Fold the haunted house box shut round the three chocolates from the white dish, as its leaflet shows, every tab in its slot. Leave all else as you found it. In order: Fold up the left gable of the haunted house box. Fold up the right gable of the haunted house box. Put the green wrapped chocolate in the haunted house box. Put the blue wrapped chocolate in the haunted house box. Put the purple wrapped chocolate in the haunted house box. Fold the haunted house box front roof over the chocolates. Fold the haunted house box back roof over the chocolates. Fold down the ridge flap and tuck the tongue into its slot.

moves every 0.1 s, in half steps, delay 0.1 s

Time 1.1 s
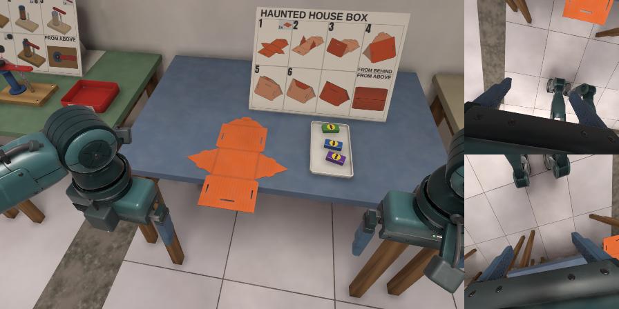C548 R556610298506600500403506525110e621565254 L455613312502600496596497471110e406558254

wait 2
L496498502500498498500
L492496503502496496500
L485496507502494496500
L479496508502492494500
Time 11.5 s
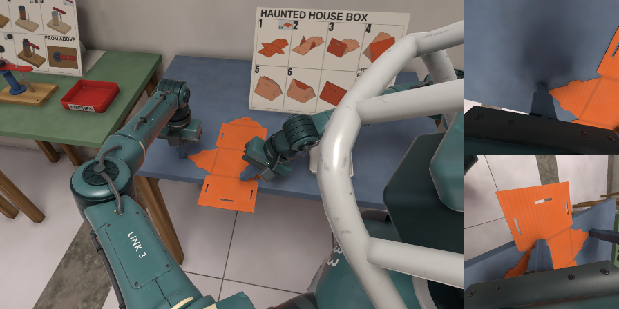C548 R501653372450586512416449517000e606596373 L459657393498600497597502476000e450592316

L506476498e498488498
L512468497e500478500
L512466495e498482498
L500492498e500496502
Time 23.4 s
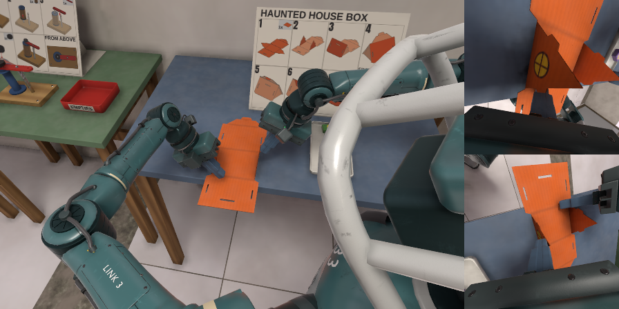C548 R513638382461592510410460518000e615585372 L488658374557581486578441479000e439605305

R459514511502500522500
R459520511501500510500
R459526509
R463532507
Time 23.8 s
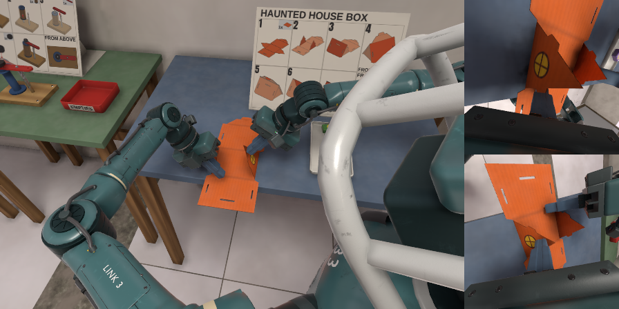C548 R503642384449585512416448517000e611592373 L488658374557581486578441479000e439605305

R471536506
R478540504
R484536505
R492528503
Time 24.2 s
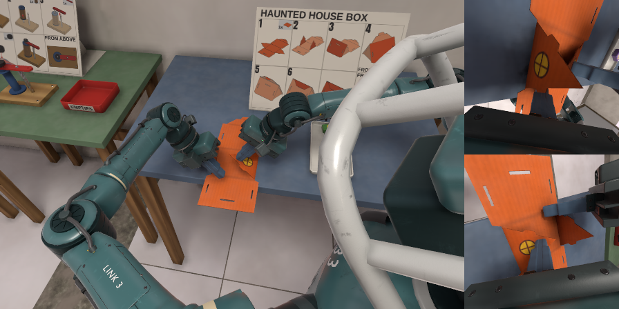C548 R498650385449585511416448518000e605596373 L488658374557581486578441479000e439605305

R496516502
hold
R500506502500500500500
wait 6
R500502502
R506486498
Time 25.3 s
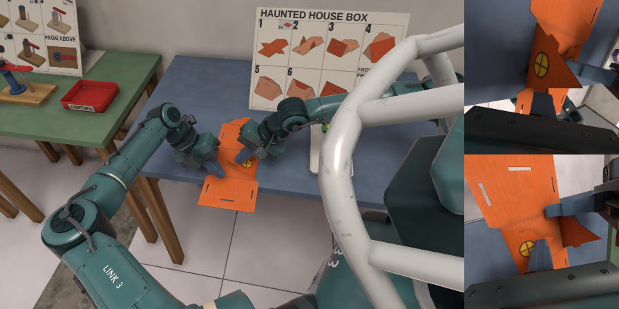C548 R498651385449585512417448517000e605597373 L488658374557581486578441479000e439605305

R514468497e518476501
R527458494e528472498
R537460495e538478497
R541470493e543482493
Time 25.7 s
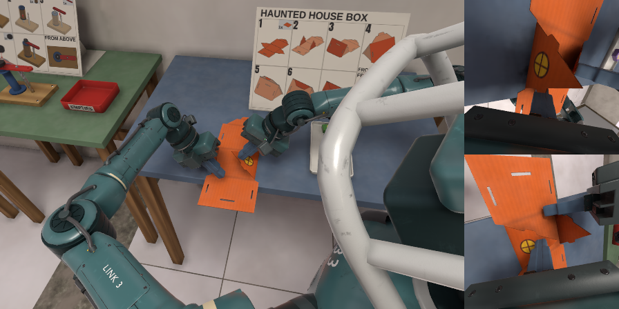C548 R502644384449585512416448517000e611592373 L488658374557581486578441479000e439604305

R541480491
R539490493
R537494495
R535504495
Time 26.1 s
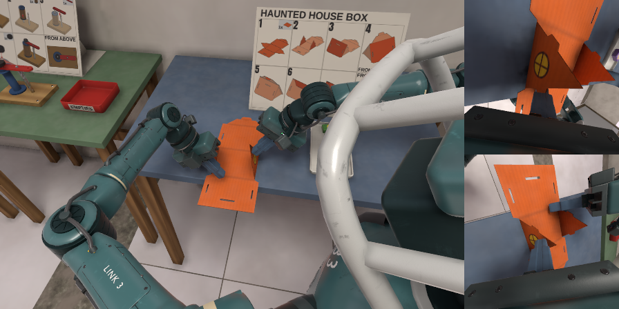C548 R511640382449585512417448517000e620590371 L488658374557581486578441479000e439605305

R533504495500500498500 L502510498
R529496490497500486500 L498502500e500494500
R523486488494500473500 L494492502e498486498
R519480483493500467500 L492480501
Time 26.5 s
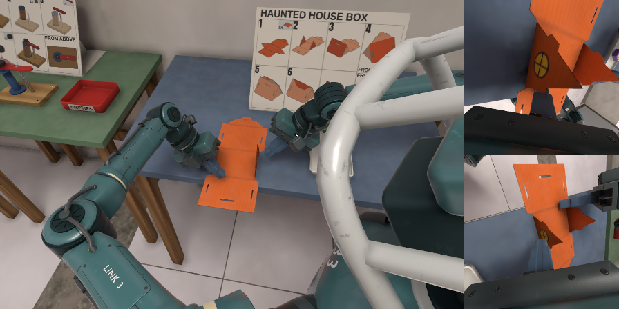C548 R518639381455589511413454518000e622587371 L488657374557581485578441479000e439604305

R517480483493500467500 L492476501500500498500
R511486489496500480500 L496484502
L498496500
hold
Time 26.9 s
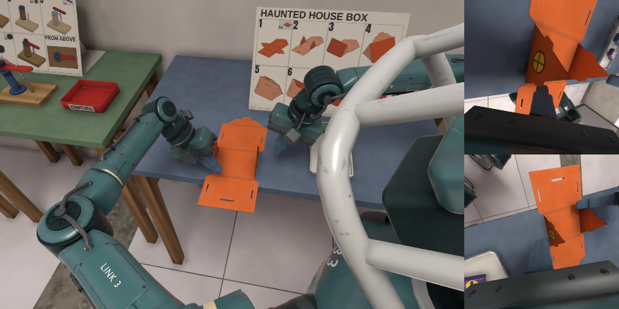C548 R521636378472596507406471520000e617582371 L486654375557581485578441479000e438603305

L500500500
hold
L500500500
R511502509500498498540 L492496497504508502500
R532504525498496494540 L478490496510520503500
R545506536499496490540 L470484496512528505500
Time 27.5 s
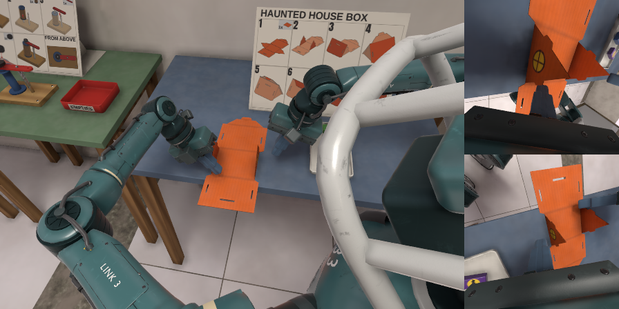C548 R523637379474596507406473519003e619583371 L485653374556581484577442474000e438602305

R549508540499494488540 L466482495514532505500
R547510538499494490540 L468482497514532505500
R547510538499496490536 L468484497514532505500
R547510538499496488500 L470482496514532505500
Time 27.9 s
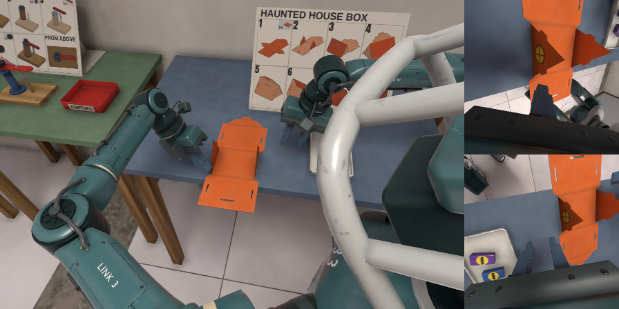C548 R532639387480598505403480515035e623584370 L479649374550585481572448454000e438600305

R547510538499494490500e514496495 L468482495514530505500
R549510538499494490500 L468480495514530505500
R549508540501496490500 L468482495514532505500
R547510538499496488500 L468484495514532505500
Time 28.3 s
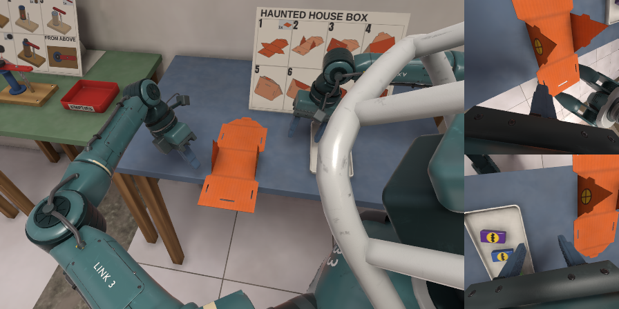C548 R542641395488599503401488512062e627584369 L473644373542589479559456433000e437597305

R547510538499496488500 L468482495514530503500
R545510536499494490500 L466482495514530505500e492482493
R543508534499494490500 L466484495514532505500e494480494
R541506533501496490500 L468484495514532505500
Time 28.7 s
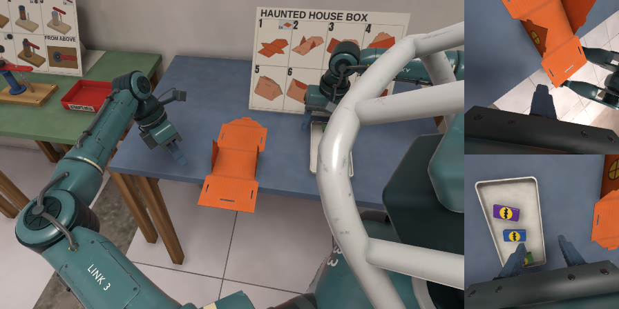C548 R553643403496600502400496508062e629584368 L467640372533592480542466416000e436594303

R541506535501496492500 L466484495514530505500
R541506535501496492500 L468482495514530505500
R541508533499496490500 L468482495514532505500
R530506524 L466482495514532505500
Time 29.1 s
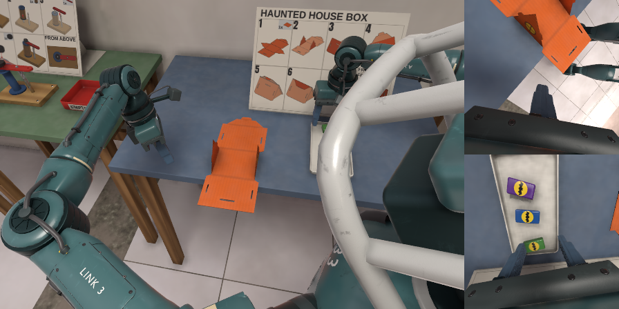C548 R562645411503600502400503504062e630585368 L460636371525595483521477405000e434592301

R513502511500498496500 L466482495514530505500
R504500502 L468482495512530505500
L466484495512532505500
L466484495514532503500
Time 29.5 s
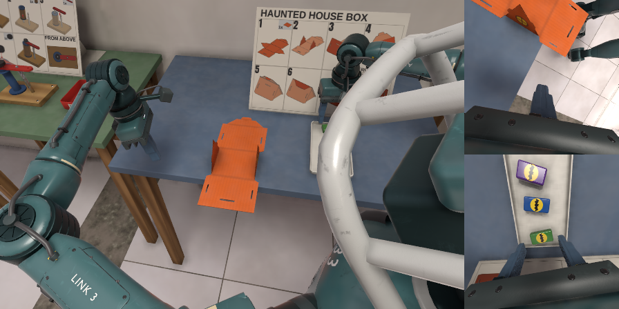C548 R566646414506600501400506502062e630586368 L454632370518598488498488401000e432590298

L468482495514530503500
L474486496512524505500
hold
L498500500
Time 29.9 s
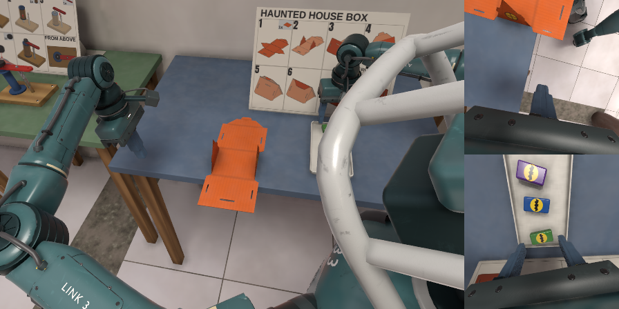C548 R566646414506600502400506503062e630586368 L448628368513599494476497403000e430589294

hold
hold
R500522500500502500500
R500540500
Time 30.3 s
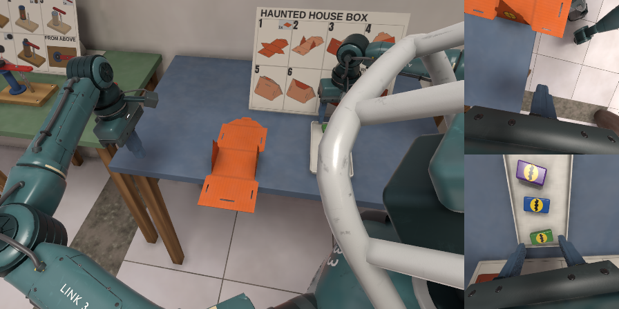C548 R566648414506600502400506503062e630586368 L447628368513599494475497403000e430589294

R500536500
R500520500
R500516498
R502514498
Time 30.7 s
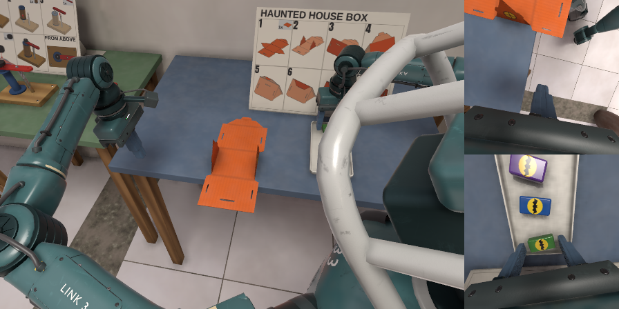C548 R566653414506600501400506503062e630588368 L447628368513599494476497403000e430589294

hold
R500502500
hold
hold
R500500500500500500479
